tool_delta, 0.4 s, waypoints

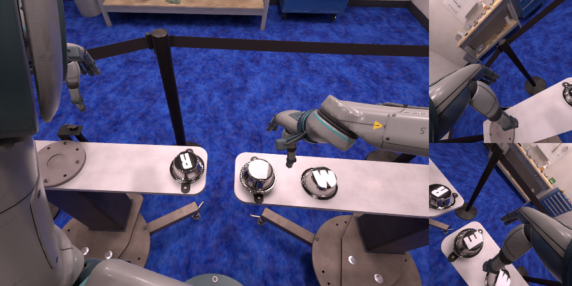R 168 487 342, 2 100 -3, -22 3 97, 93, tips 15 -10 122, 24 104 119, 6 105 123, -9 31 78, -18 32 71. L -288 361 413, 0 100 0, 4 0 -100, 93, tips 15 10 122, 21 -103 119, 4 -105 123, -13 -106 119, -28 -102 98. Camera 696, 0 81 58, 100 0 0

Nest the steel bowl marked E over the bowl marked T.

R490493478500500500499t500501500i500501500r500500500l501500500 L500500500500500500500
